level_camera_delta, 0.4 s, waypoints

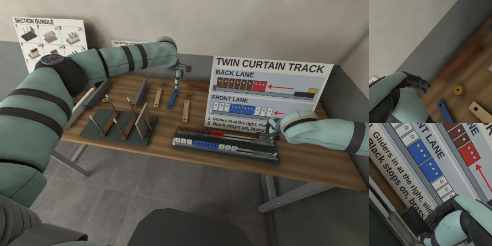R 316 475 314, 15 99 -2, 17 -1 99, 11, tips 13 27 105, 17 52 106, 4 51 105. L -34 404 567, 0 100 0, -19 0 -98, 81, tips 13 11 103, 18 -89 104, 3 -89 106. Base. Head 12 46. Camera 550, -2 78 62, 100 2 0

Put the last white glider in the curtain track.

R499504500504497503489t500510497i500495499m499496498 L500500500t500499500i500500500m500500500 B500500500 E501500
